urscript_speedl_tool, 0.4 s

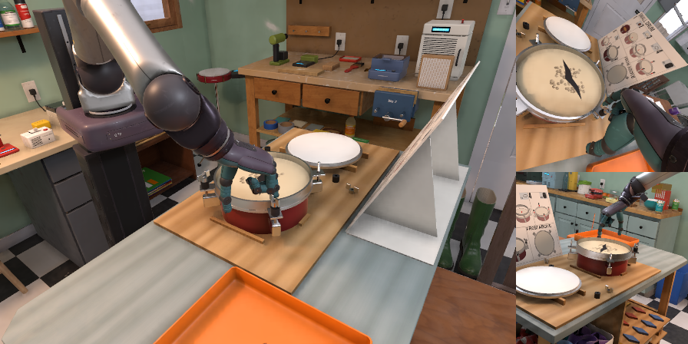R -28 350 508, 0 100 0, 91 0 42, 55, tips 15 -1 124, 15 94 125, 6 43 74, -9 40 66, -21 39 59. Base. Camera 469, -2 50 87, 100 5 0

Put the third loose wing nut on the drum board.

speedl(in_tool([-0.021, 0.070, -0.020, 0.00, 0.00, 0.00]), a=5)
rq_move(108)
set_thumb([0.000, 0.000, 0.000])
set_index([0.000, 0.000, 0.000])
set_middle([0.000, 0.000, 0.000])
set_ring([0.000, 0.000, 0.000])
set_little([0.000, 0.000, 0.000])
set_base([0.000, 0.000, 0.000])
